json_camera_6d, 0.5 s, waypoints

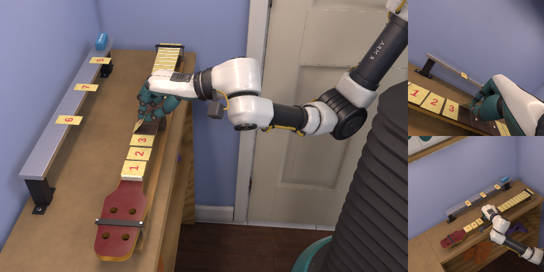R -124 -45 859, -55 58 60, -81 -54 -22, 0, tips 15 40 124, 17 52 126, 7 43 69, -10 41 61, -21 40 55. Base. Camera 617, 0 -75 -66
{"arm": {"position": [-0.124, -0.045, 0.859], "rotation": [-0.197, 0.606, -0.770, -0.809, -0.545, -0.222], "gripper": 0.000, "thumb": [0.015, 0.040, 0.124], "index": [0.017, 0.052, 0.126], "middle": [0.007, 0.043, 0.069], "ring": [-0.010, 0.041, 0.061], "little": [-0.021, 0.040, 0.055]}, "base": [0.000, 0.000, 0.000]}

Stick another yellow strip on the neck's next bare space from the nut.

{"arm": {"position": [-0.117, -0.033, 0.869], "rotation": [-0.209, 0.630, -0.748, -0.939, -0.344, -0.028], "gripper": 0.000, "thumb": [0.016, 0.043, 0.123], "index": [0.018, 0.048, 0.124], "middle": [0.007, 0.043, 0.068], "ring": [-0.010, 0.040, 0.062], "little": [-0.021, 0.040, 0.055]}, "base": [0.000, 0.000, 0.000]}
